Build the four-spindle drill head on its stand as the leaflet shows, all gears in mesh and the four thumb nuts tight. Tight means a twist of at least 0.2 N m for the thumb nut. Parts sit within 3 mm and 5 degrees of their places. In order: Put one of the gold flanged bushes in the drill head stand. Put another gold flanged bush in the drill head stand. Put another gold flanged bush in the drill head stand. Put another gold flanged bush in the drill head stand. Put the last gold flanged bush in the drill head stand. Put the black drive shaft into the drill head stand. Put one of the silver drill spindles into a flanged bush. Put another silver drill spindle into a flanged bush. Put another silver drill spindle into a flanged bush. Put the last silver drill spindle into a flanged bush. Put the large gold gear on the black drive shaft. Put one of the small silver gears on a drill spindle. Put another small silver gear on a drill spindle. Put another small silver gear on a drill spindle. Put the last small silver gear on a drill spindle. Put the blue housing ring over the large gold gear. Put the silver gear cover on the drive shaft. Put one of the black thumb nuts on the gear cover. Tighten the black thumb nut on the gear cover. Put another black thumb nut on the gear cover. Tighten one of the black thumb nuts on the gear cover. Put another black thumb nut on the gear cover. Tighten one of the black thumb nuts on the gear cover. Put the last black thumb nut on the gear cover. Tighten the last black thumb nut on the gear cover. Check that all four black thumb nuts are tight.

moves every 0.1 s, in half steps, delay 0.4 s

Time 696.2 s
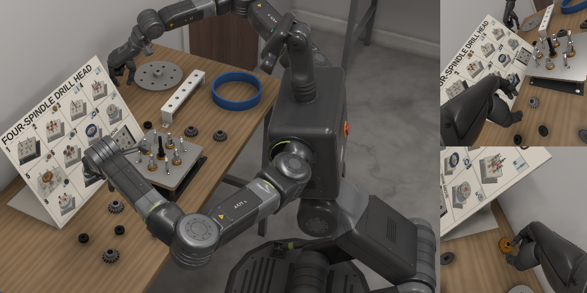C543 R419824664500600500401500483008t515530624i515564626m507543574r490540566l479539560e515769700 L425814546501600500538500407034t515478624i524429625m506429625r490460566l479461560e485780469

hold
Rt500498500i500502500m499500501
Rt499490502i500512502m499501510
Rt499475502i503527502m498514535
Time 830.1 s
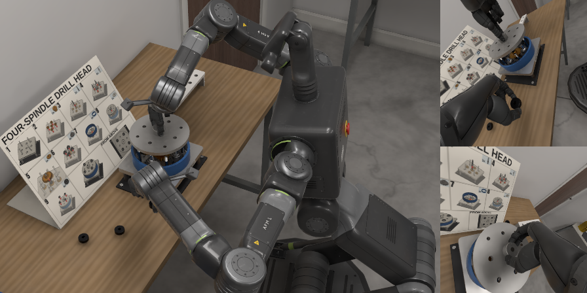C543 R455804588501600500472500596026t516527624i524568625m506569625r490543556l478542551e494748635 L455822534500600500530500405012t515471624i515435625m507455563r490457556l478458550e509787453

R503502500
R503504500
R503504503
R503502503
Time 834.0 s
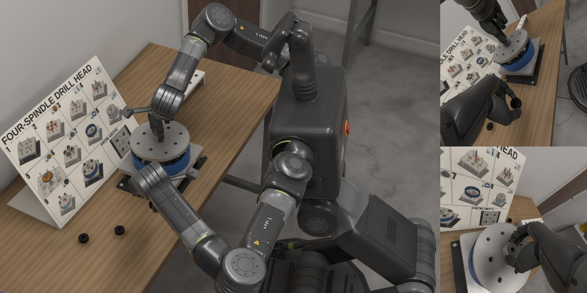C543 R454810588501600500471500596026t514527624i524568625m506569625r490543556l478542551e493751635 L455822534500600500530500405012t515471624i515435625m507455563r490457556l478458550e509787453

R501500502t506535485m500483493
R501500502
R504500502
R504500502e491516502
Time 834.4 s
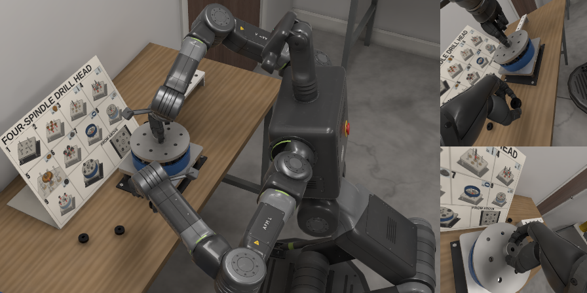C543 R454811588501600500472500596026t514527624i524568625m506569625r490543556l478542551e493751635 L455822534500600500530500405012t515471624i515435625m507455563r490457556l478458550e509787453

R503500500e489522502
R501502502e490520501
R501504502
R503502500
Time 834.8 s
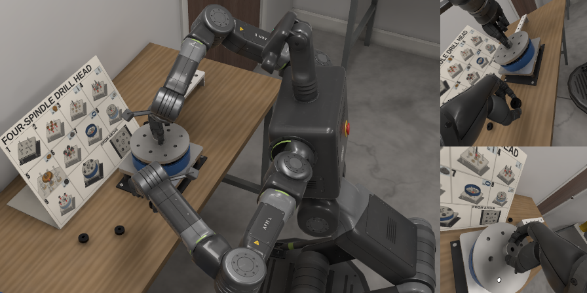C543 R454812588501600500472500596026t516527624i524568625m506569625r490543556l478542551e492752635 L455822534500600500530500405012t515471624i515435625m507455563r490457556l478458550e509787453

R504500502
R504500502
R504500502
R504502502
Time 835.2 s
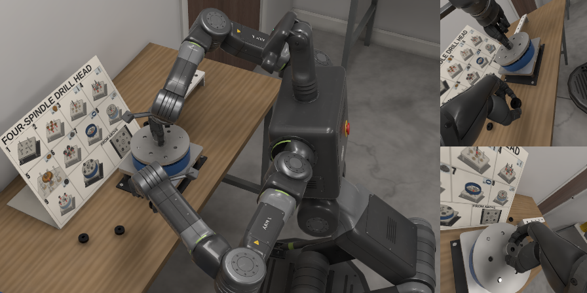C543 R454814588501600500472500596026t516527624i524568625m506569625r490543556l478542551e490756636 L455822534500600500530500405012t515471624i515435625m507455563r490457556l478458550e509787453

R503502500
R503500500
R503500503
R503500503
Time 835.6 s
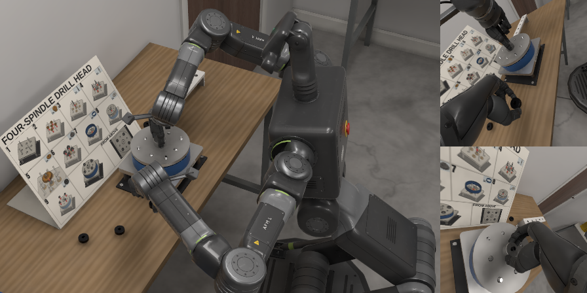C543 R454815588501600500472500596026t516527624i524568625m506569625r490543556l478542551e490756636 L455822534500600500530500405012t515471624i515435625m507455563r490457556l478458550e509787453

R501494502
hold
hold
R504494502
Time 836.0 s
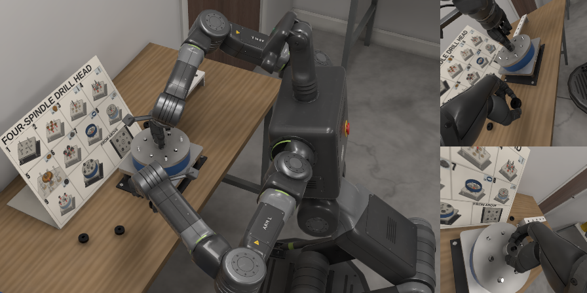C543 R454816588501600500472500596026t516527624i524568625m506569625r490543556l478542551e490757636 L455822534500600500530500405012t515471624i515435625m507455563r490457556l478458550e509787453

hold
hold
hold
hold
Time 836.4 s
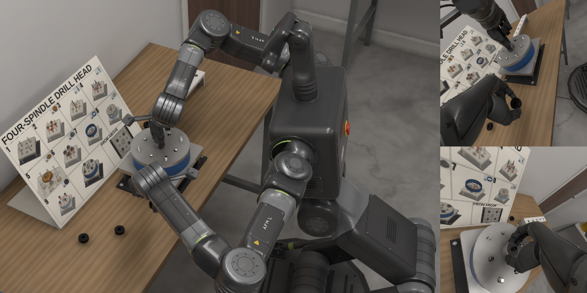C543 R454816588501600500472500596026t516527624i524568625m506569625r490543556l478542551e490757636 L455822534500600500530500405012t515471624i515435625m507455563r490457556l478458550e509787453

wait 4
R503496500
R503500500t502527490i497484495m500487495
Rt501510498i499494499m500495499
Rt500499500i500501500m500501500
Rt500499500i500501500m500501500
Rt500498500i500502500m500502500
Rt500498500i500502500m500502500
Rt500493500i500505500m500505500r500499501l500499501
Rt500493500i499507500m500507500r500499502
Rt500495500i499504500m500504500r500498506l501498505
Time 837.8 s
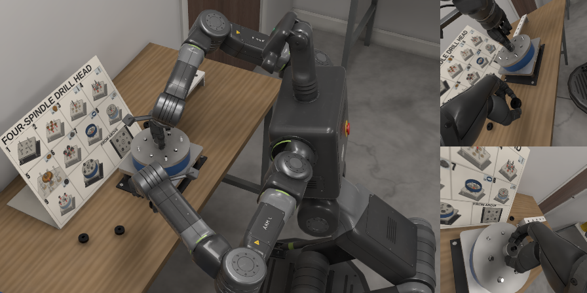C543 R455816588501600501472500596031t516525624i525570625m506571625r490543556l478542551e490757636 L455822534500600500530500405012t515471624i515435625m507455563r490457556l478458550e509787453

Ri499500500m501500500r500499504l501499504
Rm500497500
Rr500500502l500500502
hold
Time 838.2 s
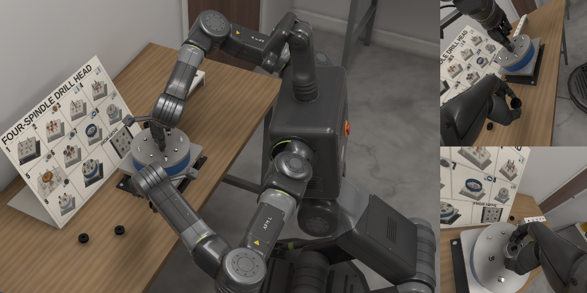C543 R455817588501600500472500596043t515519624i524576625m506578625r490542557l478541552e490757636 L455822534500600500530500405012t515471624i515435625m507455563r490457556l478458550e509787453

Rt500501500r500500502l500500502
Rr500500502l500500502
Rr500500502
Rr500500502l500500502
Rr500500502
Rl501500501
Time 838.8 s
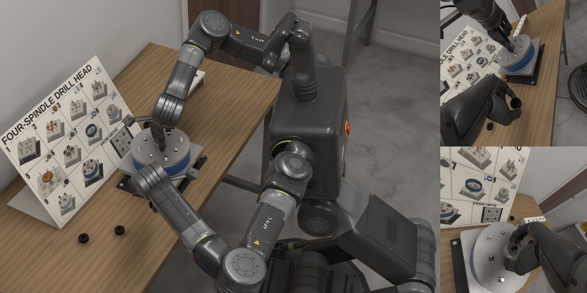C543 R455817588501600500472500596042t515518624i523575625m506575625r490541563l478539557e490757636 L455822534500600500530500405012t515471624i515435625m507455563r490457556l478458550e509787453

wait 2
R503494503
R503486503
R503476503
R504468502
R504462502
R503458503
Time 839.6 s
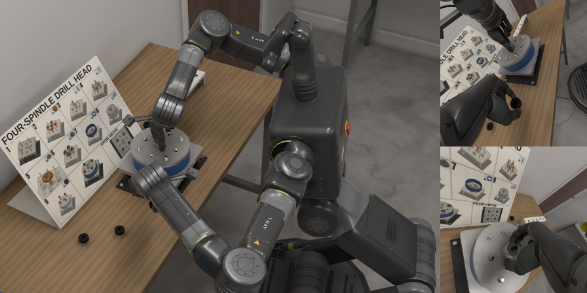C543 R455816588501600500472500596042t515518624i523575625m506575625r490541566l479539560e490757636 L455822534500600500530500405012t515471624i515435625m507455563r490457556l478458550e509787453

R499462511500496500500
R497470521500492500500
R495484534500488500500
R493494541500486500500
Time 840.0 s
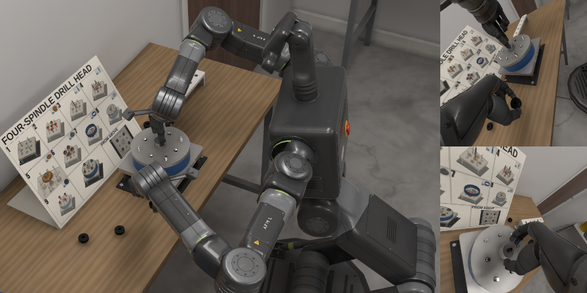C543 R455811588501600500472500596042t515518624i523575625m506575625r490541566l479539560e491754636 L455822534500600500530500405012t515471624i515435625m507455563r490457556l478458550e509787453

R491500542498484501500
R493500543498482501500e513486542
R491498545500482500500e520476538 Lt502491498
R492498546500484500500e523470536
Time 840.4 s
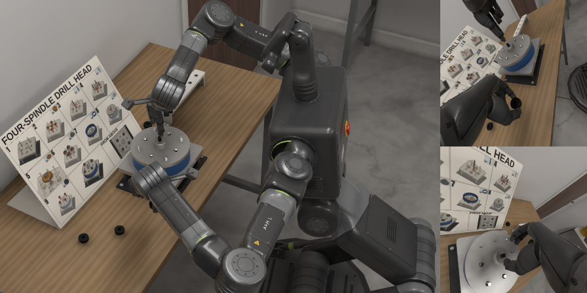C543 R454805592501600501467500594042t515518624i523575625m506575625r490541566l479539560e493751640 L455822534500600500530500405012t515471624i515435625m507455563r490457556l478458550e509787453

R493500543500484500500e524472534 L503494503500496500500
R493500543498482501500e521482537 L502492506500492500500
R491500545498482501500 L503490513500486500500
R490498546498484501500 L503484516500480500500
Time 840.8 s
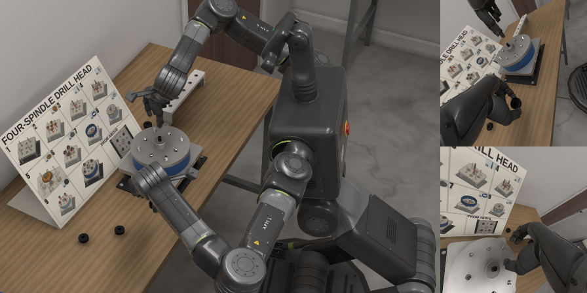C543 R451805601501600500455500590042t515518624i523575625m506575625r490541566l479539560e495748650 L455822534500600500530500405012t515471624i515435625m507455563r490457556l478458550e509787453

R491500548501484502500 L504480517498474501500
R492502546501484502500 L506476519498470501500
R493502543500482500500 L506474522500468500500
R490504540500482500500 L504476523500468500500
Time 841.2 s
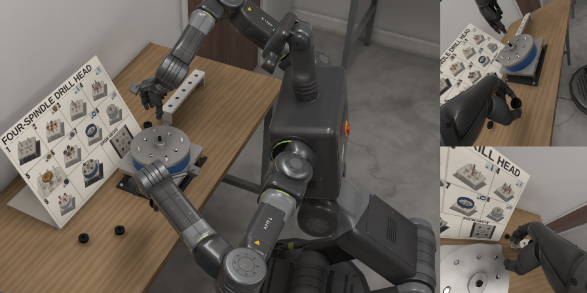C543 R449805610501600500445501583042t515518624i523575625m506575625r490541566l479539560e500745658 L455821535500600500535500406012t516472624i515435625m507455563r490457556l478458550e509787453

R490506535498482501500 L504478523500468500500
R492506531498482501500 L504478523501468502500
R494508529500484500500 L507480523500468500500
R492510528500484500500 L505482524500468500500
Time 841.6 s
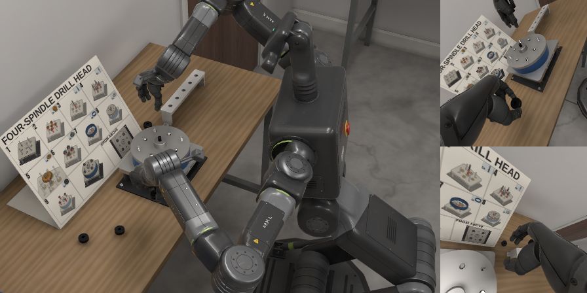C543 R447806619501600500435500576042t515518624i523575625m506575625r490541566l479539560e503746668 L455817539500600500554500416012t516472624i515435625m507455563r490457556l478458550e507786454

R491512529500482500500e507524536 L504484526498468501500
R491512532501482502500 L502486524498468501500
R492512531498482501500 L504488523500468500500t500491498
R492512531500482500500 L504490523500468500500
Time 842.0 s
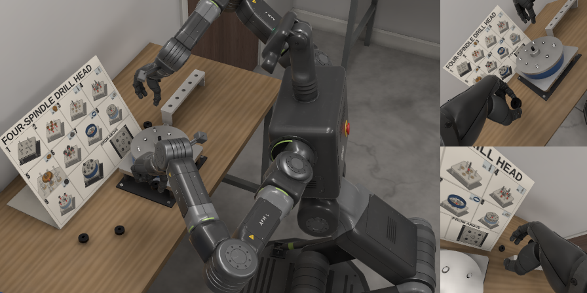C543 R445808626500600500426500567042t515518624i523575625m506575625r490541566l479539560e505749676 L456813543500600500572500431012t516472624i515435625m507455563r490457556l478458550e503783456

R492512531500482500500 L505492524500468500500e465468533
R492512528500482500500 L505494527500468500500
R493516525498484501500 L504494529500466500500
R494520521500486503500 L505494530500466500500
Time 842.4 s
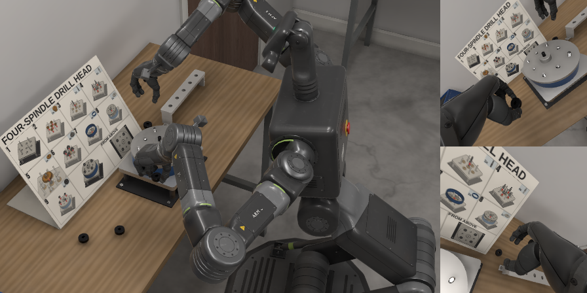C543 R442811632500600500417500556042t515518624i523575625m506575625r490541566l479539560e507753684 L456810548500600500586500449012t515472624i515435625m507455563r490457556l478458550e496778460

R499532517500490500500 L506494529498468501500
R501538510500494500500 L507494526498468501500
R501536504500496500500 L504494526500468500500
R501532502500496500500 L504494526500468500500
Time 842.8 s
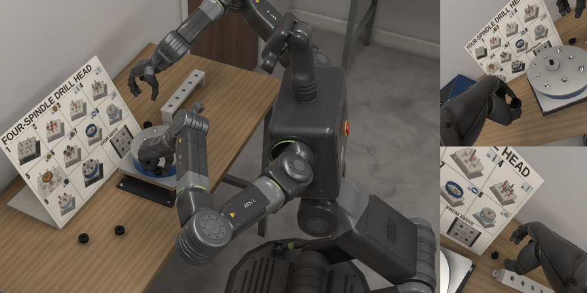C543 R440814637501600500411501545042t515518624i523575625m506575625r490541566l479539560e510757690 L456809553500600500596500471012t515472624i515435625m507455563r490457556l478458550e489772467

R502522499 L505494527500468500500
R503514497 L508496528500468500500
L508498533500470500500e474466565
R503500500 L510500542500472500500e481456572
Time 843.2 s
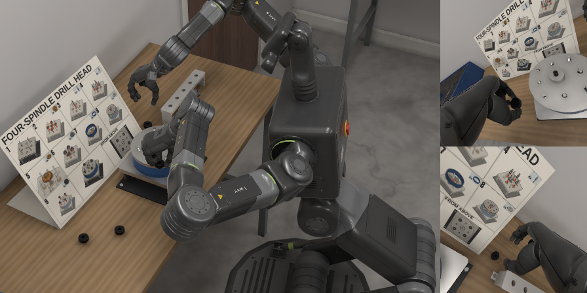C543 R440822639501600500408501540042t515518624i523575625m506575625r490541566l479539560e510762692 L457809559500600500600500494012t515472624i515435625m507455563r490457556l478458550e481765478

L512506548500476500500e486454576
Re500498500 L512514545500482500500e485470568
L508516530e487488546
L505520512
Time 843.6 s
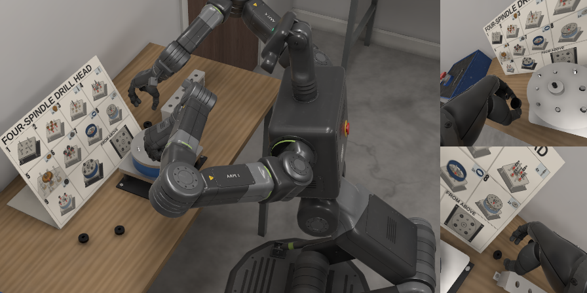C543 R440825639501600500408501539042t515518624i523575625m506575625r490541566l479539560e510763693 L458808565500600500599500517012t515472624i515435625m507455563r490457556l478458550e475759490

L503514500
hold
R502498499 L500498500500500500500
hold
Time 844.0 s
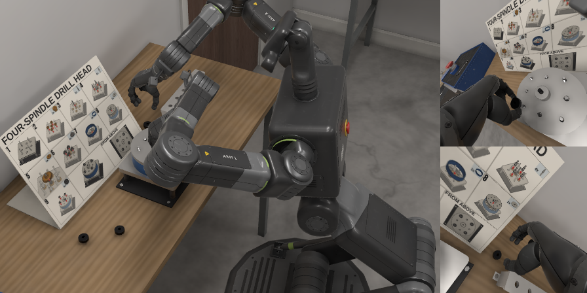C543 R440825640500600500408500539042t515518624i523575625m506575625r490541566l479539560e510762692 L459811574500600500595500530012t515472624i515435625m507455563r490457556l478458550e472752504

hold
hold
R502498499 L503498497
R500498497 L502498496
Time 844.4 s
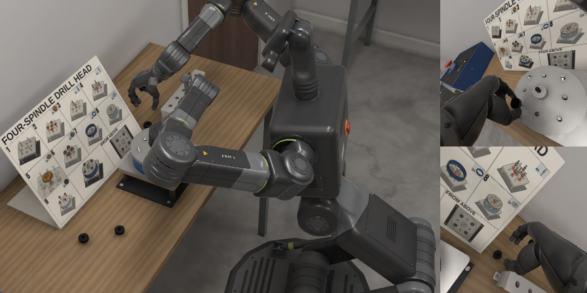C543 R440825639501600500408501539042t515518624i523575625m506575625r490541566l479539560e510763692 L459813574500600500595500530012t515472624i515435625m507455563r490457556l478458550e471753505

hold
hold
hold
Rt499499500i500501500
Rt500494501i499508501m499492497
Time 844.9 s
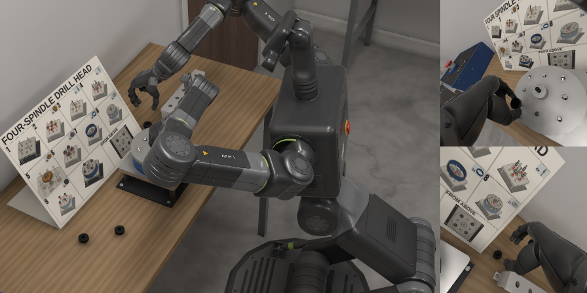C543 R439826639501600500408501539042t515518624i523575625m506575625r490541566l479539560e510763692 L459813574500600500595500530012t515472624i515435625m507455563r490457556l478458550e471753504

Rt500483501i496519501m499475479
Rt500475500i495524500m500472463
Rt500476498i494521497m501480458
Ri495512497m501492475
Rm500499488
Rm500499494
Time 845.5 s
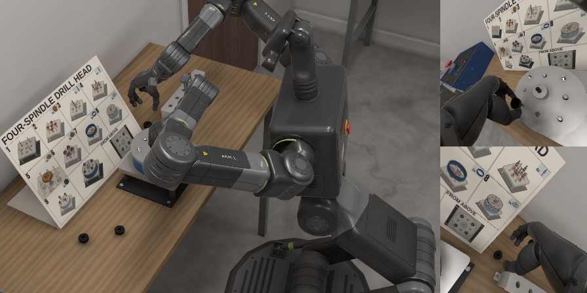C543 R439826639501600500408501539047t515512625i522584627m505564619r490541566l479539560e510763692 L459813573500600500595500530012t515472624i515435625m507455563r490457556l478458550e471753504

hold
L503498500
Rm500500499 L504500502
hold
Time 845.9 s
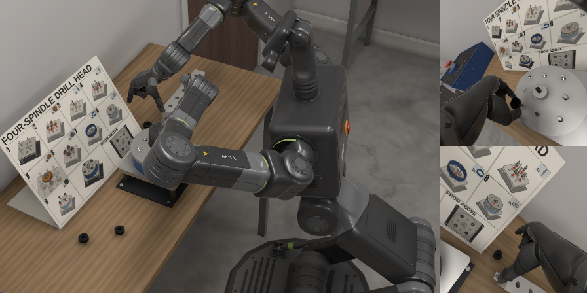C543 R439826639501600500408501539070t515489623i516605624m506544579r490541566l479539560e510763692 L459813573500600500595500530012t515472624i515435625m507455563r490457556l478458550e471753504

L504502502
hold
L503502500
L503502500
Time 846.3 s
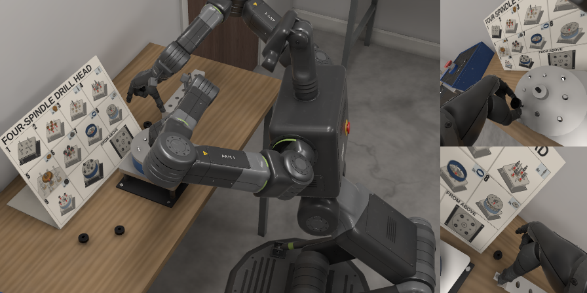C543 R439826639501600500408501539071t515488623i515606624m506543575r490541566l479539560e510763692 L459813574500600500595500530012t515472624i515435625m507455563r490457556l478458550e471753504

L501502502
L500502500
hold
L502500499
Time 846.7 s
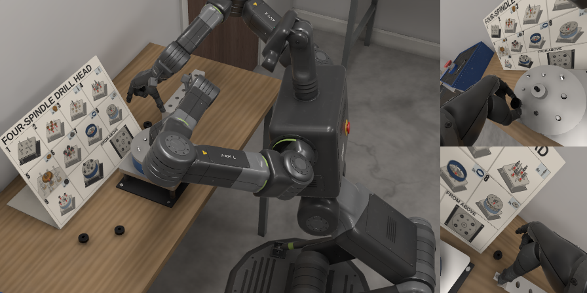C543 R439826639501600500408501539071t515488623i515606624m506543574r490541566l479539560e510763692 L460814574500600500595500530012t515472624i515435625m507455563r490457556l478458550e470753505

L503502497
hold
L503502500
hold
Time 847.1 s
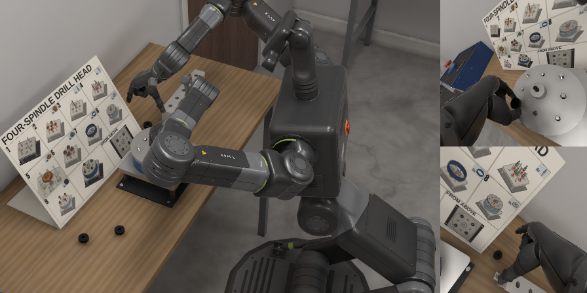C543 R439826639501600500408501539071t515488623i515606624m506543574r490541566l479539560e510763692 L460815574500600500595500530012t515472624i515435625m507455563r490457556l478458550e470754505

hold
hold
R503500497t500502501i500498501
R503504497t500506501i500497501
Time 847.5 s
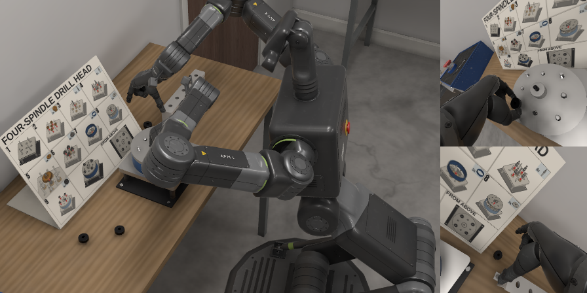C543 R439826639501600500408501539071t515488623i515606624m506543574r490541566l479539560e510763692 L460816574500600500595500530012t515472624i515435625m507455563r490457556l478458550e470754505

R503510500t500504501i500496501
R503512500t500507501i500494501
R503516500t500510500i500491500
R504520499t500504501i500499500
R504520499500498503500t500513502i500488502m500500497r500500498l500500498
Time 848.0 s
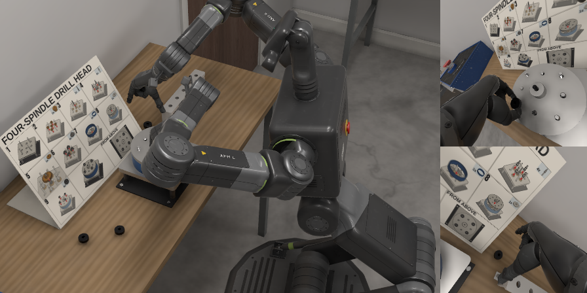C543 R440826639501600500408501539069t515490624i515604624m506543574r490541566l479539560e509763692 L460816574500600500595500530012t515472624i515435625m507455563r490457556l478458550e470754505

R503520500t500496499i500502499m501500500r500499500l500499500
R503524500t500502499i500496499m500500501
R502530499t500502498r500500501l500500501
R502538499t500506499i500499498
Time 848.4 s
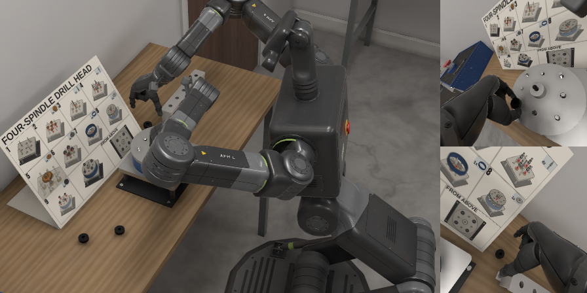C543 R440830639501600500408501539053t515500626i515593626m506543574r490541566l479539560e509765692 L460816574500600500595500530012t515472624i515435625m507455563r490457556l478458550e470754505

R502544499t500508499i500496498
R502536499t500510499i500491499
R502524499t500511500i500489500
R502510499500500500500t500504500i500495500
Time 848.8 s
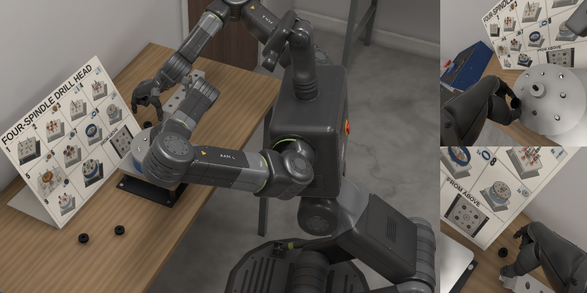C543 R440835639499600500408500539049t515503625i515589627m506543574r490540566l479539559e508767693 L460816574500600500595500530012t515472624i515435625m507455563r490457556l478458550e470754505

Rt501513499i501486499m500500497r500500498l500500498
Rt500499500i500498500m500500499r500500501l501500500
Rt500502500i500498500m500500501r500500501l500500501
Rt500508499i500490499m500500501r500500499l501500500
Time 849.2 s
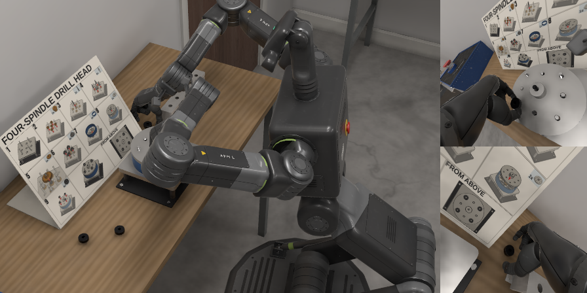C543 R440843639499600500408500539033t515514624i515581625m506543574r490540566l479539560e506772693 L460816574500600500595500530012t515472624i515435625m507455563r490457556l478458550e470754505

Rt500502500i500498500m500500501r500499500l500500501
Rt499499500i499502500r500500501
Rr500500501
hold
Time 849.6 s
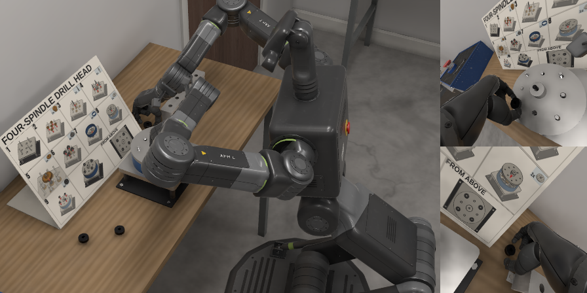C543 R440844639500600500408500539026t515518624i516575625m506543573r490540566l479539559e506772692 L460816574500600500595500530012t515472624i515435625m507455563r490457556l478458550e470754505

Rt500499500l500500499
L502498499
L502500499
hold
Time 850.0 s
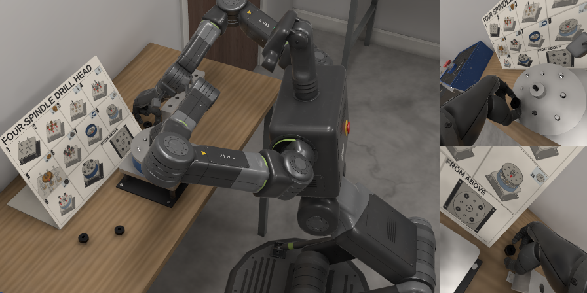C543 R440844639500600500408500539023t515520624i515573625m506543574r490540566l479539560e506772692 L460816574500600500595500530012t515472624i515435625m507455563r490457556l478458550e470754505

L502500499
L502500499
hold
L503500500
L503500500
